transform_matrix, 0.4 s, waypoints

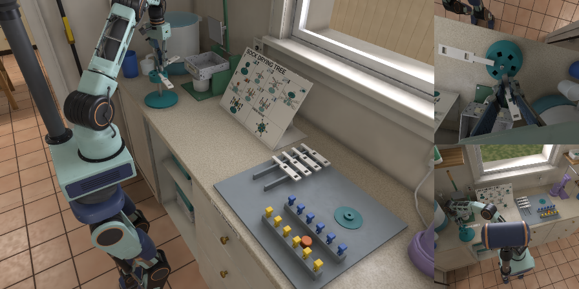R 442 455 189, 0 0 -100, -48 88 0, 13. Base. Camera -38 -853 793, 40 67 -63, 86 -52 0
matrix: -0.879 -0.477 0.002 0.442 -0.477 0.879 0.003 0.455 -0.003 0.002 -1.000 0.189; gripper: 0.013
base: 0.000 0.000 0.000

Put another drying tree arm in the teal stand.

matrix: -0.879 -0.477 0.002 0.442 -0.477 0.879 0.003 0.455 -0.004 0.002 -1.000 0.185; gripper: 0.000
